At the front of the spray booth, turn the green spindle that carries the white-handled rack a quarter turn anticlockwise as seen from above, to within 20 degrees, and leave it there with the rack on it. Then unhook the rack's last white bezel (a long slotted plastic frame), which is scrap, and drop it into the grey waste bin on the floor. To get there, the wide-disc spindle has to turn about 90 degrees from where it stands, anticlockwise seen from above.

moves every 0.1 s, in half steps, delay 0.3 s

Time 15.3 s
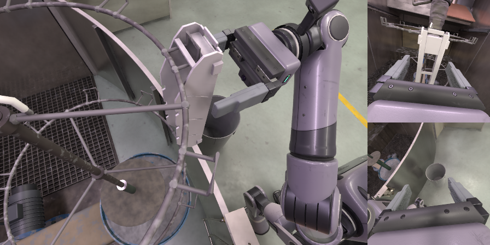C564 R659603355430566527546512588094e746621346 L498553291410500457457500590092e552594255

hold
L502500499500500500460
L500500500500500500460
L500500500500500500460
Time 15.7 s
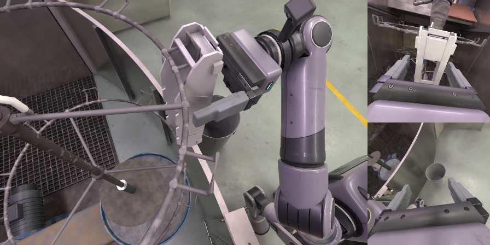C564 R659603356430566527546512588094e746621346 L493553288410500456456500590092e550595254

hold
L500500500500500500460
L500500500500500500460
L500500500500500500490
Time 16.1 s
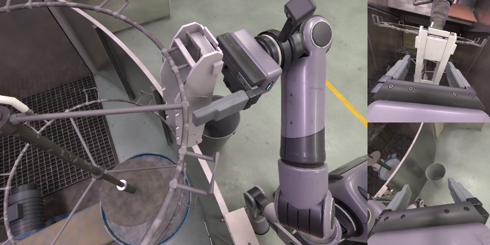C564 R659603355430566527546512588094e746621346 L493553288410500456456500590074e550595254

L500500500500500500490
L500500500500500500490
hold
hold
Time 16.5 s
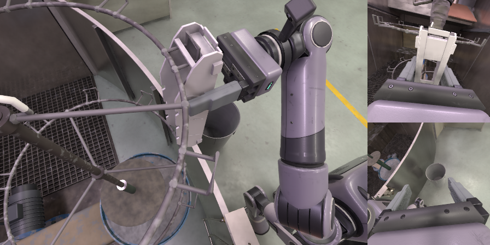C564 R659603355430566527546512588094e746621346 L493553288410500456456500590055e550595254

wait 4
L500488500
L500478500
L503470501
L504468502
L509472504
L517482509
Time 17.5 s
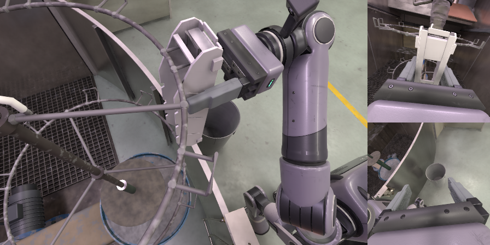C564 R658603355430566527546512588094e746621346 L493550288410500456456500590055e552594257

L531490514
L544496521
L548498523
L544500521
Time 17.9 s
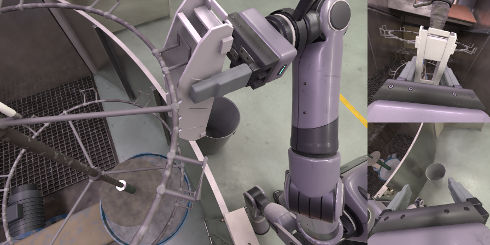C564 R659603355430566527546512588094e746621346 L495546289410500456456500590055e555593260

L526500513
L509500504
hold
hold
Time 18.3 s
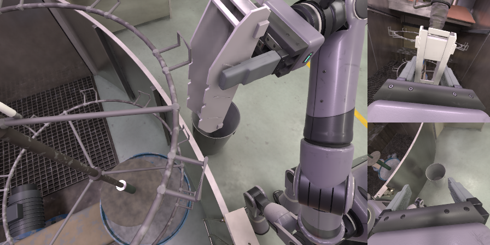C564 R659603356430566527546512588094e746621346 L504545294410500457457500590055e560591263

L515502521498508497500
L531510545497518495500
L546522568496526493500
L550536578497530490500
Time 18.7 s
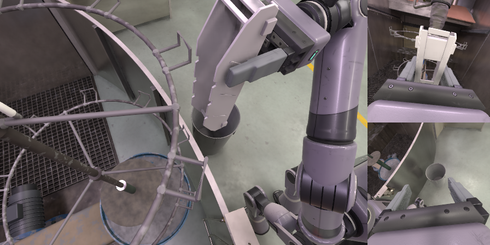C564 R658603355430566527546512588094e746621346 L506545294410500457457500590055e560591263

L544556579498528489500
L533574573499526491500
L522586566498524492500
L518590559498522492500
